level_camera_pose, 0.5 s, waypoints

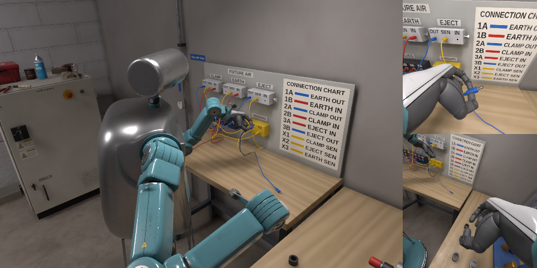R 139 560 601, -25 91 34, 80 0 59, 9, tips 18 30 106, 18 65 108, 6 43 74. L 202 546 1228, 60 74 -31, -43 -2 -90, 1, tips 17 -34 106, 22 -56 108, 6 -45 62. Base. Camera 790, -2 41 91, 100 6 0
R535640400475591534580500559009t500500500i500500500m500500500 L551636557560574469457498410001t500500500i500500500m500500500 B500500500

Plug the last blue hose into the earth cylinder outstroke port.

R535640400475591534580500559010i499501500 L542622581573567492492497400000t502490495i499509495
